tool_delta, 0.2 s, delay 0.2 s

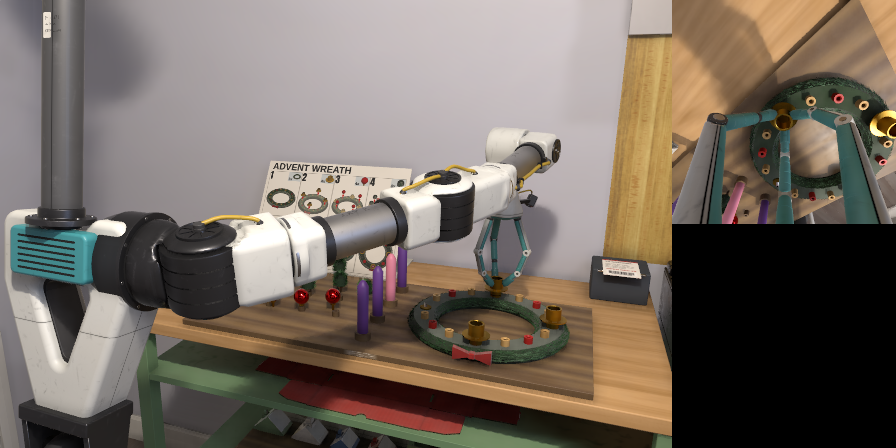R 349 449 1214, -1 100 0, -6 0 -100, 23, tips 0 -19 198, 15 8 198, -14 10 199. Base. Camera 1371, 0 25 97, 100 1 0

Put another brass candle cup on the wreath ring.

R500499499502500627485t500510497i483493494m516487493 B500500500
